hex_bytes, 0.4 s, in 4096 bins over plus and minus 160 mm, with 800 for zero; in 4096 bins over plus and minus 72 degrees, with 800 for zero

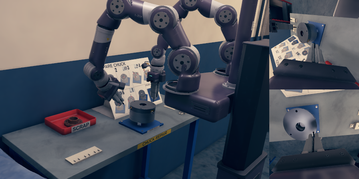R 133 457 1368, 1 100 0, 60 -1 80, 9. L -36 444 1217, 47 71 53, -47 71 -53, 4. Base. Camera 616, 2 30 95, 100 -7 0

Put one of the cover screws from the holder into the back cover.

8097E785E8097FE7A4FF5800800800800800800FF1800800800
